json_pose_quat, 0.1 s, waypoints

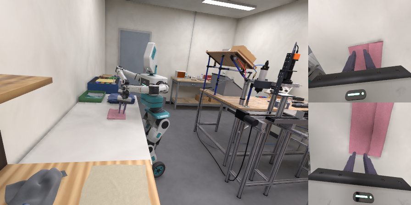R 359 -113 893, 19 6 -98, 92 -35 16, 30. L 443 120 894, 10 -17 -98, 93 -32 15, 30. Base. Camera 945 1485 1455, -51 -81 -29, -85 51 9
{"right": {"position": [0.359, -0.113, 0.893], "rotation": [0.030, 0.815, 0.571, 0.094], "gripper": 0.030}, "left": {"position": [0.443, 0.120, 0.894], "rotation": [0.101, 0.813, 0.573, -0.008], "gripper": 0.030}, "base": [0.000, 0.000, 0.000]}

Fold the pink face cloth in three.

{"right": {"position": [0.340, -0.106, 0.880], "rotation": [0.003, 0.813, 0.578, 0.067]}, "left": {"position": [0.423, 0.125, 0.880], "rotation": [0.066, 0.812, 0.579, -0.025]}, "base": [-0.001, 0.000, -0.001]}
